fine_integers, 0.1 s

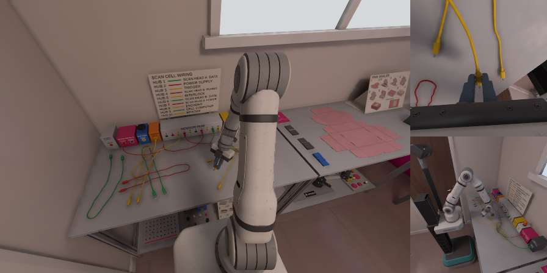R 425 -30 72, -20 28 -94, -79 -61 -1, 12. Base. Camera 3 132 727, 70 -16 -70, -22 -97 0
42476,-2985,7189,-26370,13022,4662,1191,0,0,0

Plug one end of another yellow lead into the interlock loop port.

45249,-4991,8293,-24090,16286,4365,0,-1,-1,0
